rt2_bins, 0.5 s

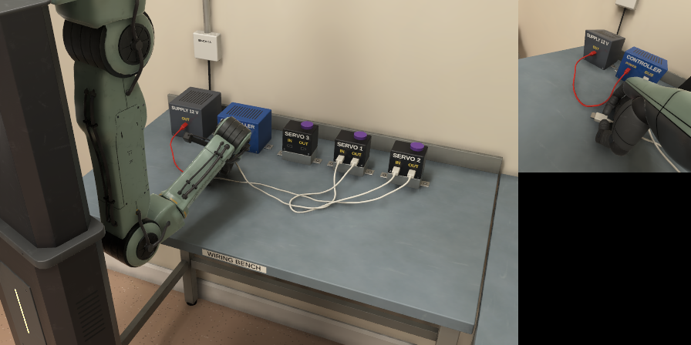R 439 177 1, -18 29 -94, 84 54 0, 2, tips 22 40 129, 25 70 132, 8 52 82, -14 49 73. Base. Camera -447 -807 861, 63 56 -54, 67 -74 0

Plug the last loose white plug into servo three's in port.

0 140 120 158 128 128 96 255 128 129 127 128 127 127 128 129 125 128 129 125 128 128 128
